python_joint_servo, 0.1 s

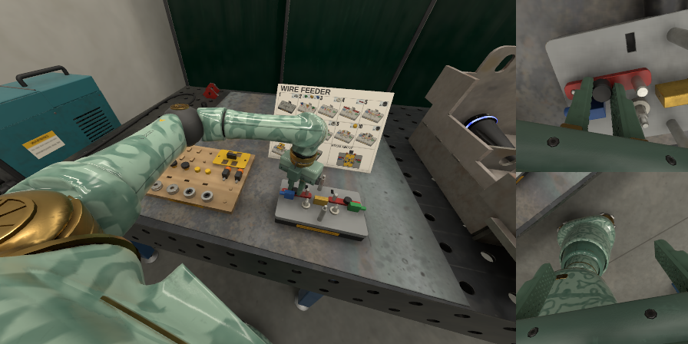R joints 136 50 -88 123 -98 126 -147, 334 -195 333, 0 0 -100, 0 -100 0, 110. L joints 90 35 -87 96 117 -107 -89, 507 154 74, 0 -1 -100, -7 -100 1, 21. Torso joints 305. Base. Head 35 44. Camera 146 47 494, 59 41 -70, 57 -82 0
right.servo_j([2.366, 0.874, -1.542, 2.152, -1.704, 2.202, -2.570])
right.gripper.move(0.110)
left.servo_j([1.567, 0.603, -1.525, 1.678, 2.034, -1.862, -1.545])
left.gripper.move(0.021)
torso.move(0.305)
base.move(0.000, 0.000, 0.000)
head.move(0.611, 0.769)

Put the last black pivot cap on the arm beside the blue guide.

right.servo_j([2.364, 0.871, -1.546, 2.146, -1.706, 2.202, -2.575])
left.servo_j([1.543, 0.597, -1.525, 1.666, 2.007, -1.845, -1.559])
left.gripper.move(0.012)
